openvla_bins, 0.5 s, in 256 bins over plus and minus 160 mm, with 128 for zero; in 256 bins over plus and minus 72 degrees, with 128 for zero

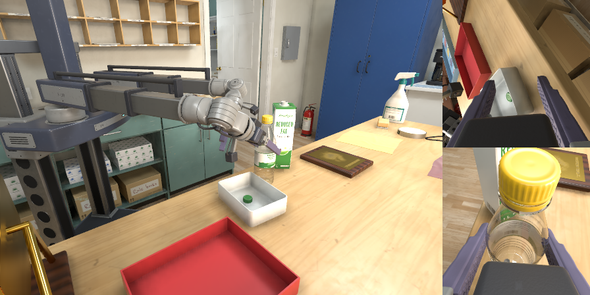R 141 2 728, 57 34 75, 70 27 -66, 62. L 4 -15 774, -24 86 -46, -1 47 88, 52. Camera 398, -2 -92 -39

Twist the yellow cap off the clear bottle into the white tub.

128 120 125 128 128 128 180 128 120 125 128 128 128 166
